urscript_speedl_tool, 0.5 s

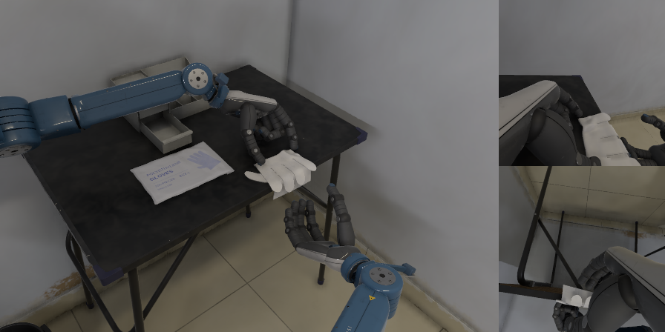R 184 707 724, -15 -40 90, -48 83 29, 72, tips 21 20 177, 30 113 178, 6 113 178, -17 114 173, -39 116 155. L 85 664 864, 42 72 -56, -79 -2 -61, 60, tips 21 -10 176, 22 -122 178, 9 -61 105, -14 -57 93, -30 -55 84. Camera 683, 1 64 77, 100 -2 0

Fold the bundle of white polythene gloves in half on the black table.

speedl(in_tool([0.000, 0.013, 0.015, -0.03, -0.24, -0.36]), a=5) # right
rq_move(120) # right
set_thumb([0.000, 0.000, 0.000]) # right
set_index([0.000, 0.000, 0.000]) # right
set_middle([0.000, 0.000, 0.000]) # right
set_ring([0.000, 0.000, 0.000]) # right
set_little([0.000, 0.000, 0.000]) # right
speedl(in_tool([0.000, 0.000, 0.000, 0.00, 0.00, 0.00]), a=5) # left
rq_move(142) # left
set_thumb([0.000, -0.001, 0.003]) # left
set_index([0.000, 0.000, 0.000]) # left
set_middle([0.000, 0.000, 0.000]) # left
set_ring([0.000, 0.000, 0.000]) # left
set_little([0.000, 0.000, 0.000]) # left
